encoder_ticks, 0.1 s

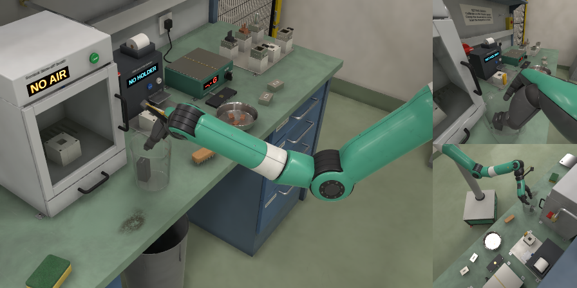R joints -73 33 81 -42 -88 103, 433 661 162, 25 50 -83, 89 -46 0, 19, tips 22 31 153, 23 86 155, 9 55 88. Camera -631 689 973, 77 -15 -61, -17 -99 4
1213,2423,2975,1567,1043,3223,19,22,31,153,23,86,155,9,55,88

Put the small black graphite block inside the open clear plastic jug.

1209,2422,3047,1562,985,3182,40,22,15,154,22,101,155,9,55,91
